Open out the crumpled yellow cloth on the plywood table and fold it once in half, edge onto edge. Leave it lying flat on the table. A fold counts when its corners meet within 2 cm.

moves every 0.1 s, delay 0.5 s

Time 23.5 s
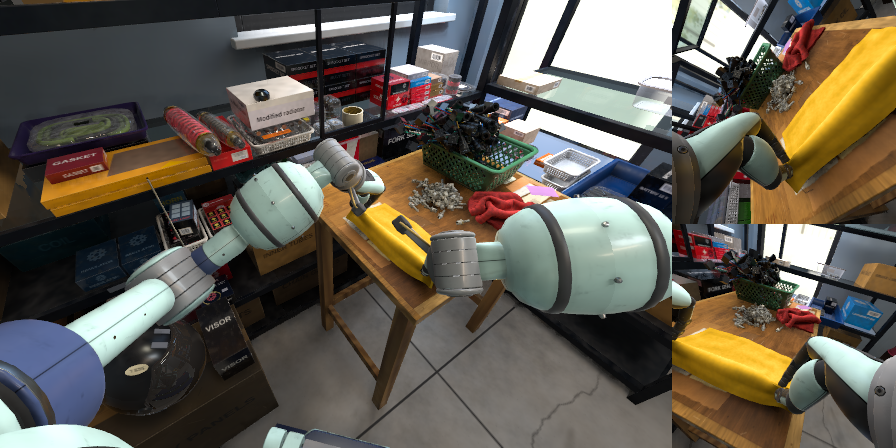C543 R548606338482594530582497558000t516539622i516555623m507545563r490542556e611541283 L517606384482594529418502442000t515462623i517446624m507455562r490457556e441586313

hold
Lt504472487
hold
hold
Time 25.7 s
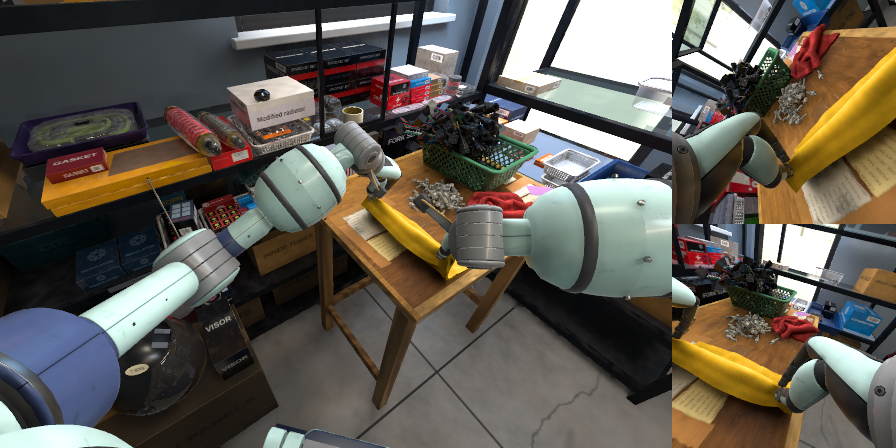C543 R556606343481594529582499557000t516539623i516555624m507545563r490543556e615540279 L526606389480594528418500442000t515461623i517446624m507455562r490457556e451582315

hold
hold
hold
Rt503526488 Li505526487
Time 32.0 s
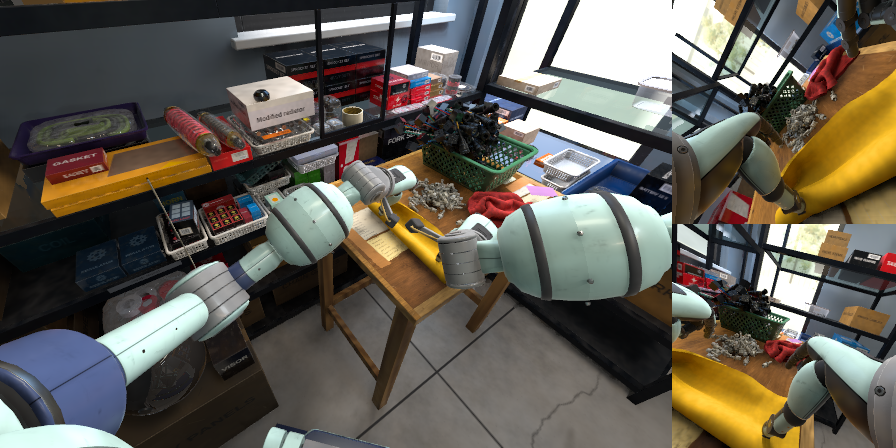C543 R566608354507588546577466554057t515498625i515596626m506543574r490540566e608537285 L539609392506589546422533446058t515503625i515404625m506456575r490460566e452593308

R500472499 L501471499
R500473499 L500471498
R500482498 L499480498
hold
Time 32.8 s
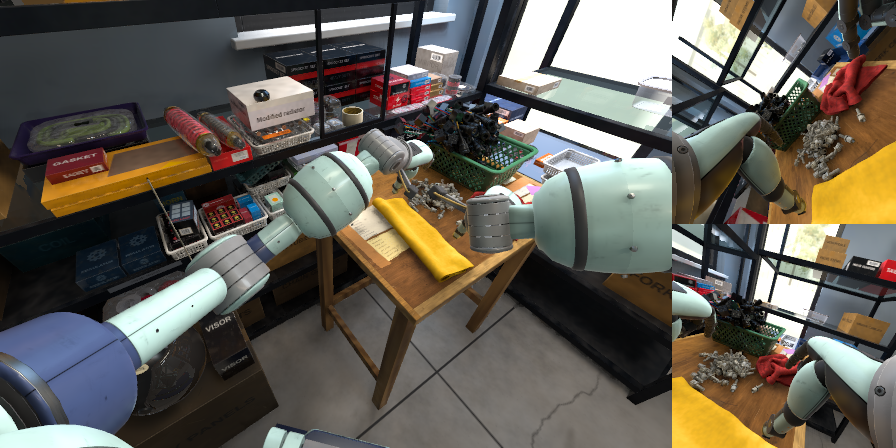C543 R573594359506588547577466554057t515498625i515596626m506543574r490540566e613529280 L546595397507588546423534446058t515503625i515404625m506456575r490460566e461583313

R478502483496502506500t500507500i500492500 L486503492496502506500t500493500i500508500
R473505479494503508500t500510500i500490500 L482505491495503508500t500490500i500510500
R473509480494503508500t500510500i500490500 L483508491495503509500t500490500i500511500
R475513481494503508500t500509500i500496500 L484511492494503509500t500491500i500505500
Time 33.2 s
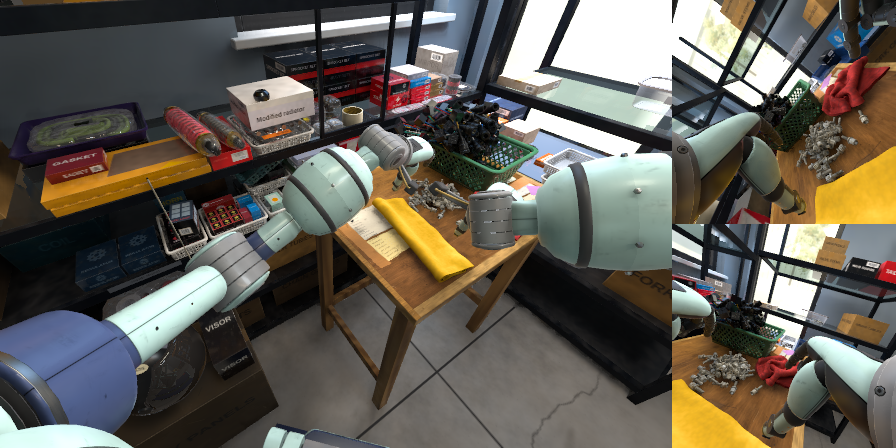C543 R572594358506588546577466554057t515498625i515596626m506543574r490540566e613529280 L546595397506588546423534446058t515503625i515405625m506456575r490460566e461583313

R477516483495503509500t500503500i500496500 L486515492494503508500t500498500i500504500
R480520485495502509500t500502500 L486519493494502508500t500498500
R483522488495501508500i500497500 L487523494495501508500t500501500i500502500
R488523492495501507500t501509499i501490499m500500498r500500498 L491523495496501507500t501493499i501508499m500501498r500500499
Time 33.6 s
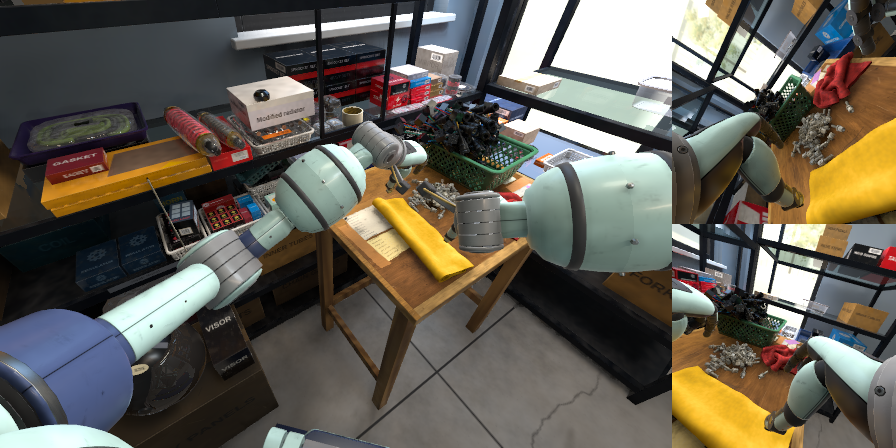C543 R562597351499592540582478553041t515508625i515585626m506543574r490540566e611530282 L539597394498591541418522447042t515493625i515416625m506456575r490460566e457582314

R493523495496500506500t500501500i500499500m500501500r500500501 L494523496496500506500t500499500i500500499m500501500r500501500
R496520497497500504500m500500501r500500501e496511503 L496519496497500504500t500498500i500501500r500501500
R498515498i499505500m500500501r500500501 L497515497499500503500t500501500i500496501m500500501r500500501
R495508497500500501500 L494508496i500498501
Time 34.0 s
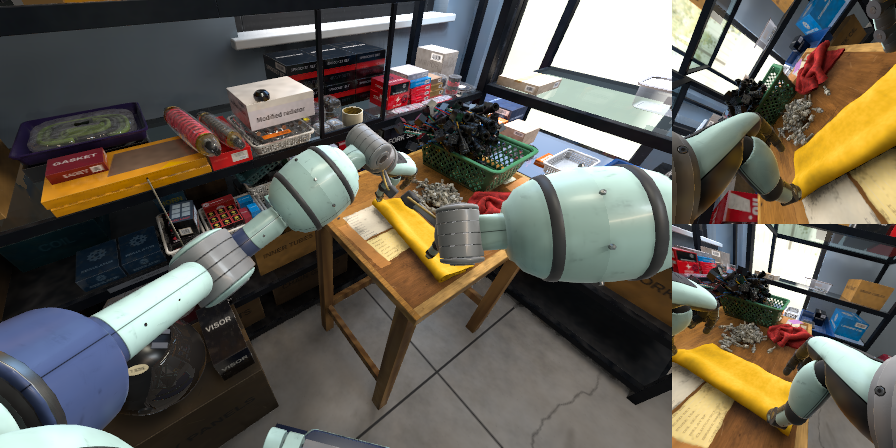C543 R554604346490593534585490551036t515512625i515581626m506543574r490540566e608534284 L534604392490594534415510449037t515489625i515420625m506456575r490460566e455582315

R492503495 L490502494
R491499495 L487499493
R491499495 L487499493
R491499495 L488499494
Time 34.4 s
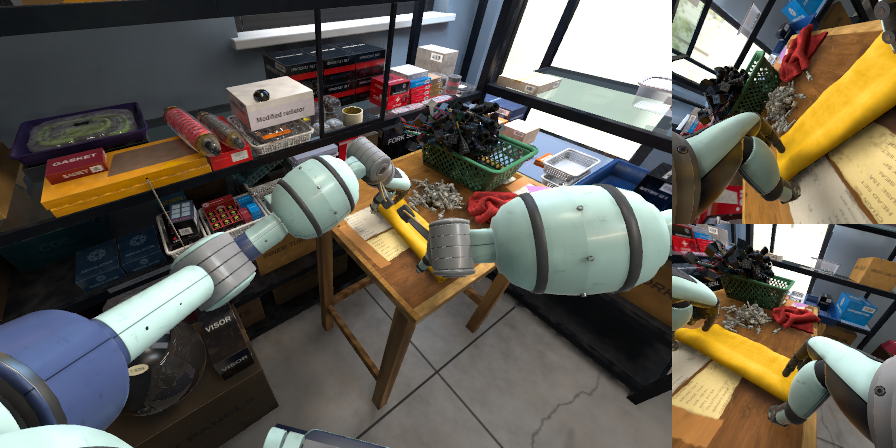C543 R551614344483594530586499551033t515514625i515579626m506544575r490540566e607540285 L531614391483594530414500449033t515486625i515421625m506457574r490460566e455583314

R492499495 L489499494
R495499497
L497499497
hold
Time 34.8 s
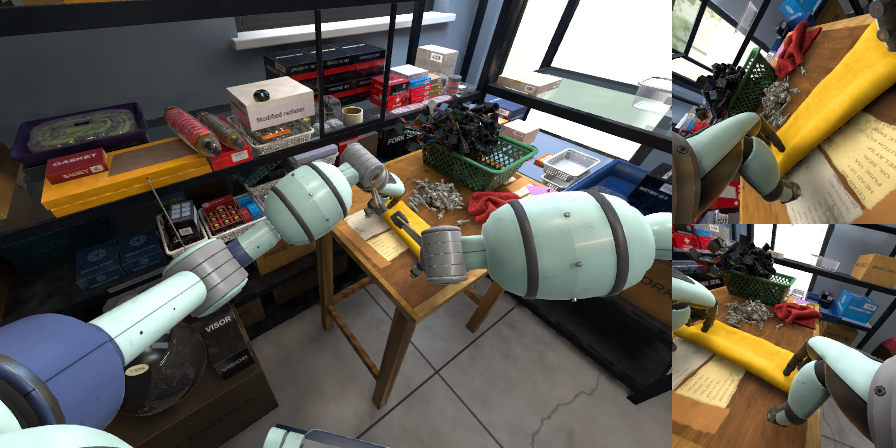C543 R548615343483594530586500551034t515513625i515580625m506544574r490540566e605541287 L527615389482594530414500449033t515486624i515420626m506457575r490460567e451586313

hold
R500488499499497499500 L500488500499497498500
R501477500499493498500t500503499i500498500 L501477500499494497500t500498500i500502500
R502473501499490496500t500506499i500495500 L502472501499490495500t500494500i500505500e509487507
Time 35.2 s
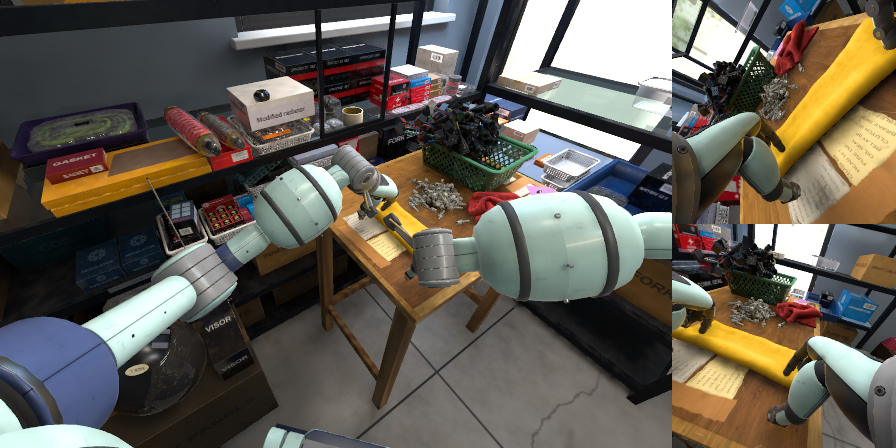C543 R546615342483594530586500551034t515513625i515580625m506544574r490540566e604541288 L524615387482594530414500449033t515486624i515420626m506457575r490460567e448587312

R504478501499487495500t500509500i500491500 L503477501498488493500t500491500i500509500
R504487501499485495500t500504500i500495500 L503487502497486492500t500495500i500506500
R505496502499484495500t500503500i500495500 L504495502497484491500t500496500i500506500
R506499503498483494500t500503500i500496500 L505499502498484491500t500497500
R506499503498483494500i500496500 L505499502498484492500t500496500
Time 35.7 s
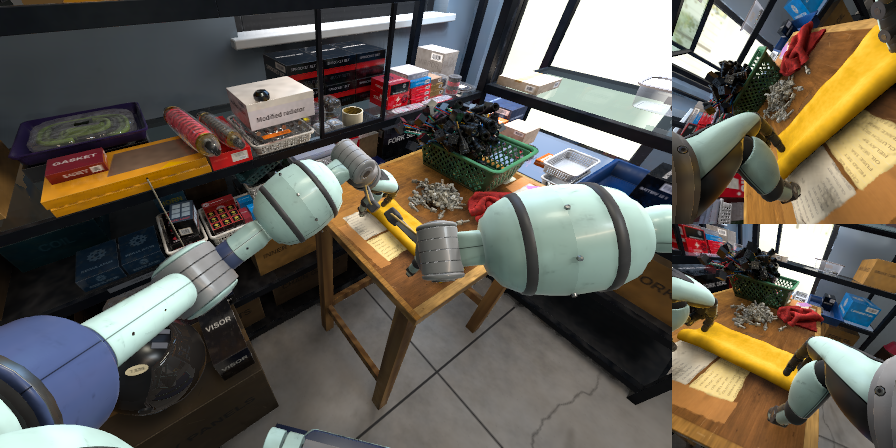C543 R546609342483594528582499557032t515515624i515579625m506544574r490540566e606536286 L524609388484595528417502444032t515486624i515421626m506457575r490460567e449585313

R506499502499483494500t500503500 L505499502498484492500t500496499i500506499m500500499r500500499
R507499502499483494500t500504499i500495499m500500499 L504499503498484491500t500499500i500501500m500499500
R507499503499483494500t500501500i500499500m500501500 L505499503498484491500
R508499503499484494500t500502500i500498500m500501500 L505498503498484491500
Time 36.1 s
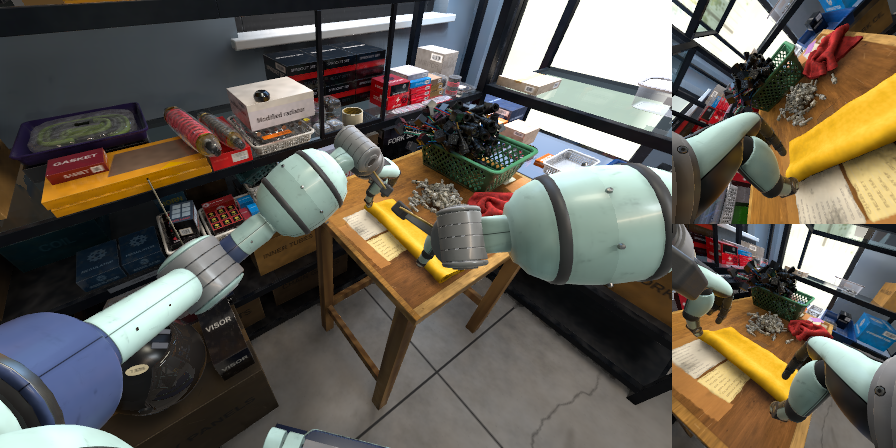C543 R548605343484596522568494573022t515521624i515572625m506543574r490540566e610532283 L526605389490597521432509427021t515479624i515429626m506457575r490460567e452585313

R508500503498484495500t501507499i501493499m500500498r500500498 L506499502498484492500
R508500503498484495500t500500501i500499500m500499500r499500500 L506500503498484492500t500499500
R508499503499483494500i500503500r500500501 L507499503498484491500m500501500
R509499503499483494500t499496501i499505501m500500502r500500501 L506499503498484491500
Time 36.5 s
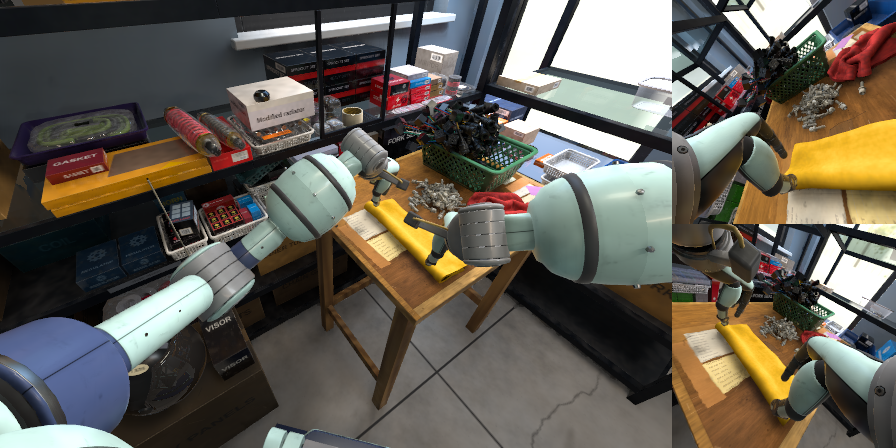C543 R551605345488598517547491588016t515525624i515568625m506543574r490540566e614529279 L528605391498599516452514413016t515475624i516432626m506456574r490460566e456587311

R509499503498483494500 L506499503498484492500e514491502
R510499503498484494500 L507499503498484492500e511487506
R510500503499483494500 L507499503498483491500e510485507
R511500504499483495500 L507500503497484491500e512484506
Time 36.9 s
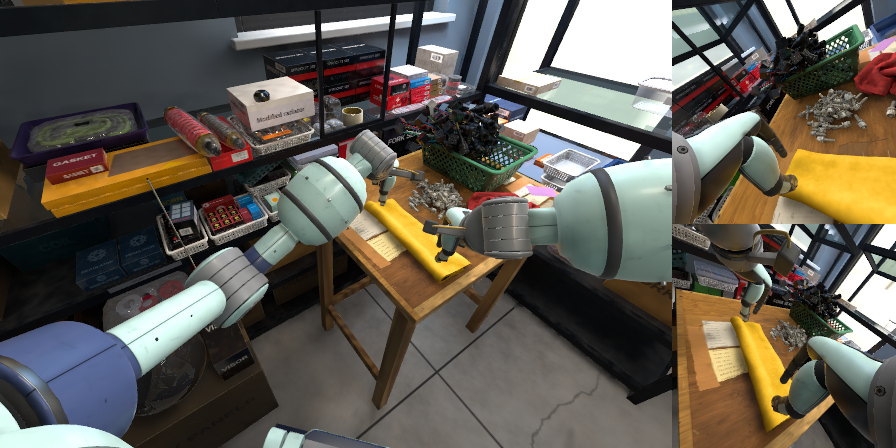C543 R554605346493599512524490597012t516528624i516565625m506543573r490540565e618527275 L531605392507599513475515404017t515476624i516431626m506456574r490460566e462588309

R512501504498484495500e502502499 L507499503497484491500e513483506
R512501503498484494500e503508499 L508500503498484491500e514483506
R511501502498483494500e502508500 L509500503498484492500e516482505
R512500503499483494500 L508500504498484492500e518480504
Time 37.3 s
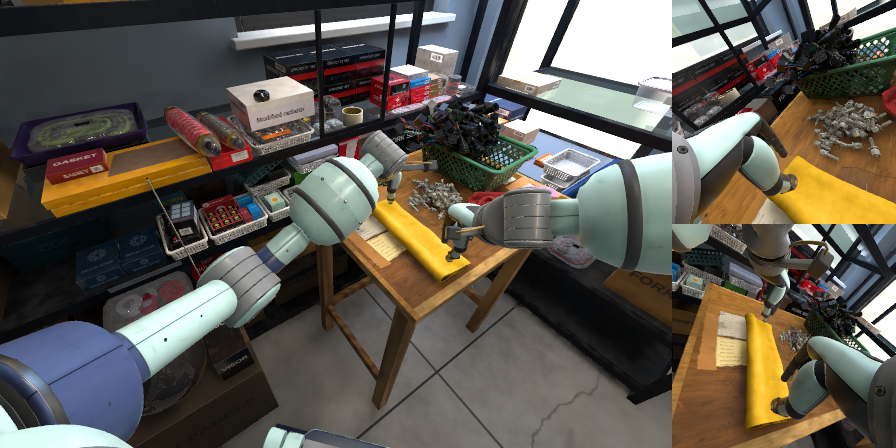C543 R559605348499600509499491600016t515525625i515569626m506543574r490540566e620523272 L535605394517598513500513401016t515475624i516431626m506457574r490460566e466585310

R513500504499483494500 L508500504498484491500e519479504
R512501503498484495500 L508499503498485491500e519479503
R508501501499490497500 L505499501498490495500e516483501
hold
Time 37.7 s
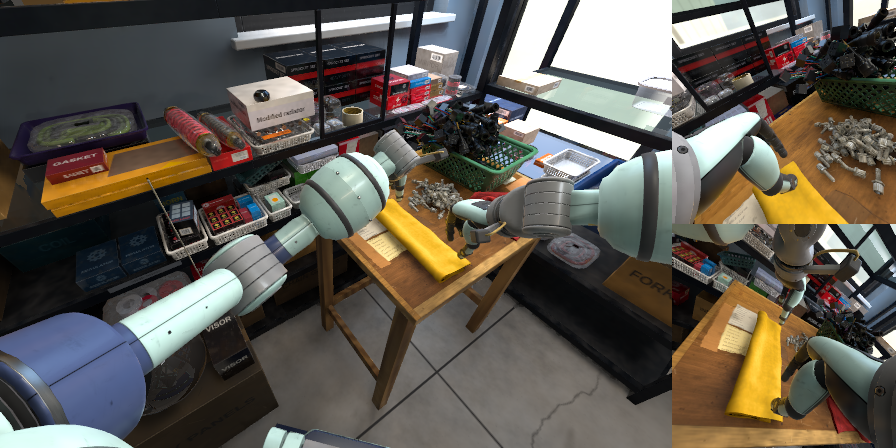C543 R564605350506600507475495597017t515525625i515569626m506543574r490540566e622524269 L539606396526595514524508403016t515475624i516431626m506457574r490460566e469580312

hold
hold
hold
hold
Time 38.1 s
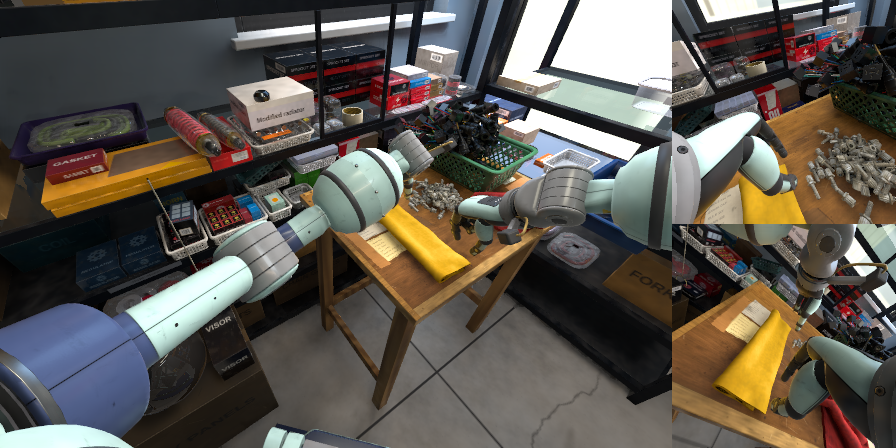C543 R570606352511599507453500588017t515525625i515569626m506543574r490540566e622520268 L543606399534592518546500411016t515475624i516431626m506457574r490460566e474575313

hold
R499500497
hold
hold
R499500498
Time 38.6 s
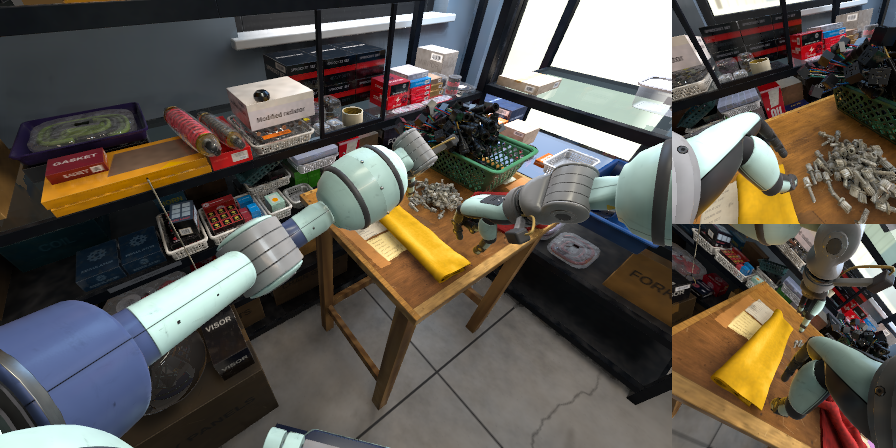C543 R570606352512599507452499588017t515525625i515569626m506543574r490540566e622520268 L543606399534592518547500412016t515475624i516431626m506457574r490460566e474574313

hold
R497505500500499499500 L495503497501502499500
R494513502500497499500 L488512496501505499500e487505504
R492520503500497500500 L484520497500505500500e483506503
R493523502 L487522498499504500500e491505500
R497521500500499500500 L494520497e501504498
R499517498 L498516497500501500500
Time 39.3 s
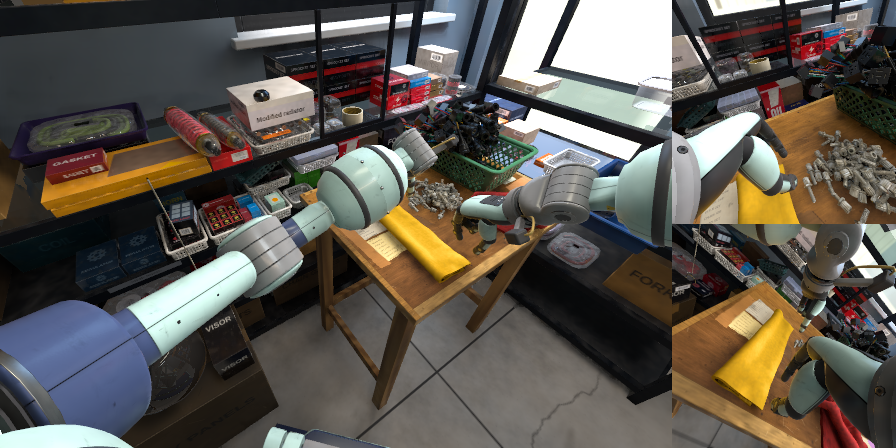C543 R570606352512599507452500588017t515525625i515569626m506543574r490540566e622520268 L543606399534592518547500412016t515475624i516431626m506457574r490460566e474574313

R499511498 L499511497
R499506497 Lt499501500
Li499500499
hold
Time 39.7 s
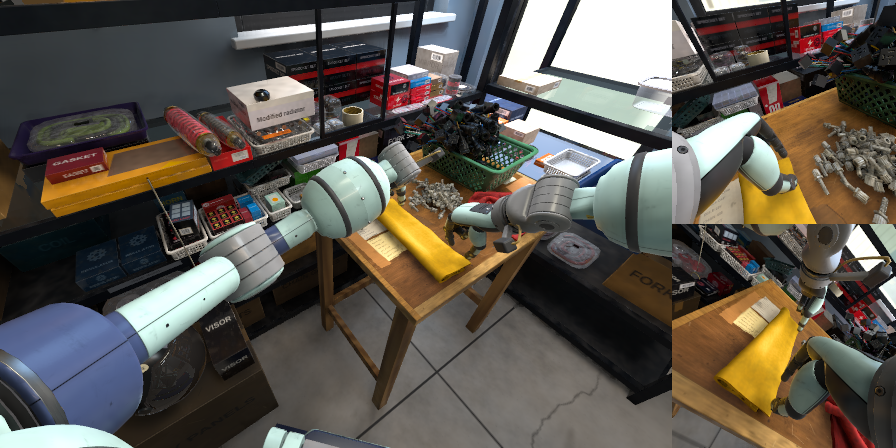C543 R568613354512599507449500586017t515525625i515569626m506543574r490540566e620525272 L538613398536592516541500409016t515475624i516431626m506457574r490460566e466579314

hold
R499505499t501504500i500497500 L500504498t498499500i500503500
R499504500t502510498i501493498m500500499r500500499 L501503496t499496500i501504500
R498504501t503520495i503483495m500500497r500500497 L501502495t500485496i502515496m500500497r500499498
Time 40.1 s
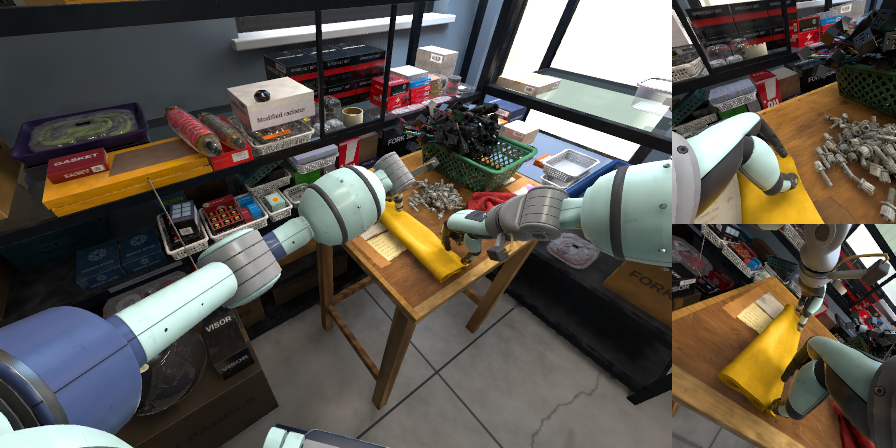C543 R568617355512599508449499586017t514524625i515569625m506543574r490540566e620528274 L538617398536592516540500408015t517474624i516431626m506457574r490460566e466580314

R498504501t504529489i505474490 L501502495t501475491i504525491r500500497
R498503500t503526489i504476490m500500497r500500497 L500502496t502473489i504525489m500500497r500500497
R498502500t502519492m500500497r500500497 L500501496i503519492m500500497r500500497
Rm500500497 Lt501479492m500500497r500500497
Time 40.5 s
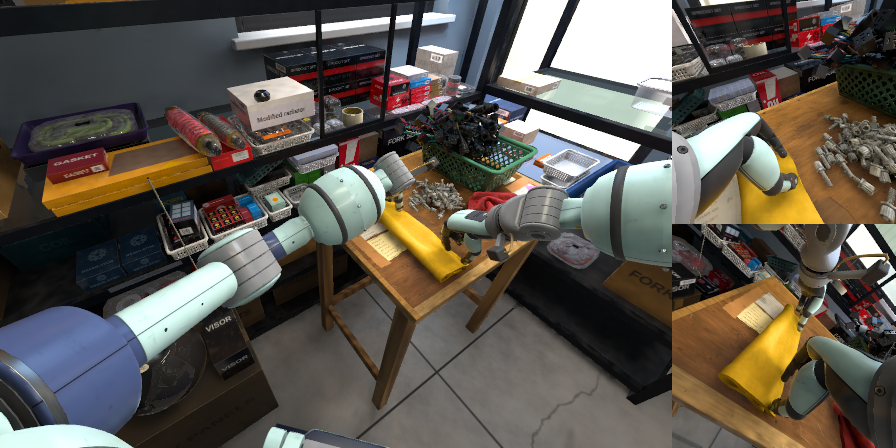C543 R567617355512599508449500586016t514525625i515567625m506543574r490540566e619527274 L538616398536592516540500408014t516473624i515432625m506457574r490460566e466580314

Ri500480491m500500497r500500497 Lt501478491i502518492m500500497r500500497
Rt501519492m500500497r500501497 Lt501478491i501519491m500500497r500499497
Ri501479490m500500497 Lt501477490i501521490m500500497r500499497
Rt502520491i502478490m500500497r500501498 Lm500500497
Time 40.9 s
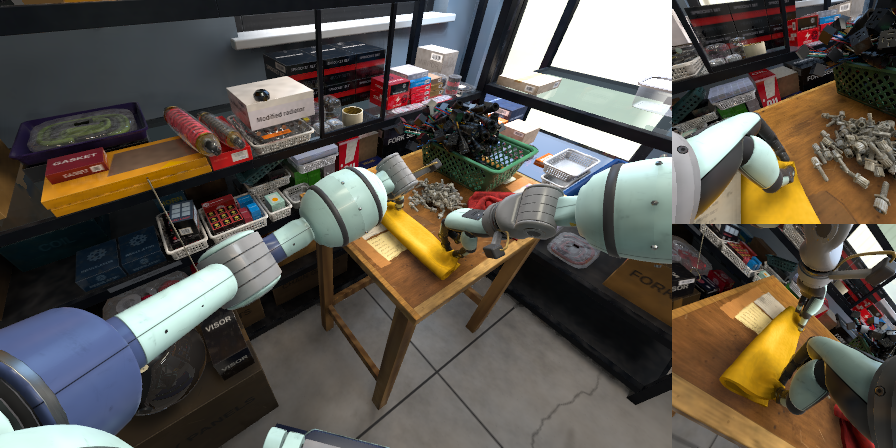C543 R567617356512599508449500586000t517541621i519556623m506543571r490540563e618527275 L539617396536592515540500408000t517463621i517446622m506457571r490460563e465581313

Rt503521490i503477489m500500497r500501498 Lt501476490i502522490m500500497r500499498
R500501497m500501498 L499500499i502522489m500499498
R499496497t504522490i505477489m500501498r500501499 L498495498t502475489i503523489m500499498r500499499
R498489496m500501499r500501499 L497489497m500499499r500499499
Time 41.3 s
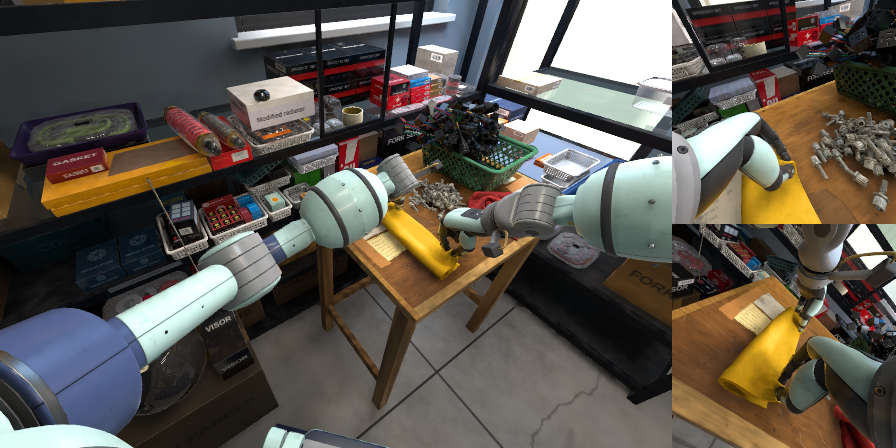C543 R566617356512599508449500586000t516541621i519556623m506544567r490540559e618528275 L539617396536592516540500409000t517462622i519445623m506457568r490459559e466581313

R496483496i505476489 L495482495t502474488i504524488m500499499
R493480495 L493478494
R490480493t504523489 L490479493
R488482492t504524489i505475488 L489482492
